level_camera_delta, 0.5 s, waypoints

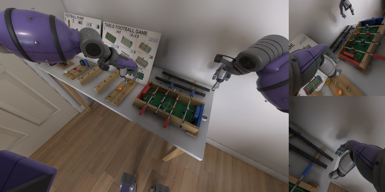R 346 327 342, 0 100 0, 50 0 86, 69, tips 15 4 125, 23 88 126, 6 89 126, -10 40 66. L -69 328 365, 0 100 4, -86 1 -51, 13, tips 15 -27 124, 15 -67 125, 6 -44 74, -10 -40 66. Base. Head 14 52. Camera 1237, 0 78 62, 100 0 0

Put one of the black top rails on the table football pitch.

R403515563500500500473t500515499i500484500m500482500r500500500 L438498528496473499499t500501500i500500500m500500499r500500499 B500500500
